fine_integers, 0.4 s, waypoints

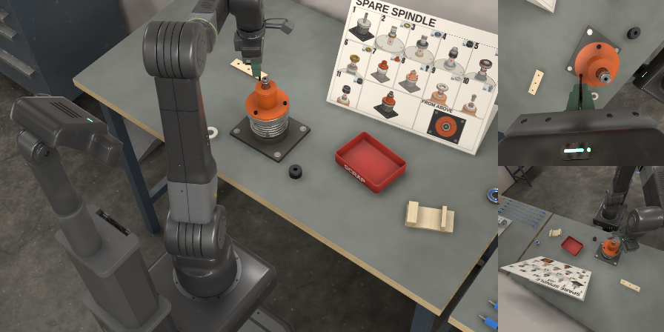R 484 172 193, 1 -1 -100, -81 -58 0, 4. Base. Camera -405 -671 1349, 43 45 -78, 64 -77 -9
48407,17193,19267,27922,-14361,131,437,0,0,0

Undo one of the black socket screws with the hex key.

48202,16751,19228,31455,143,111,19,1,-1,1
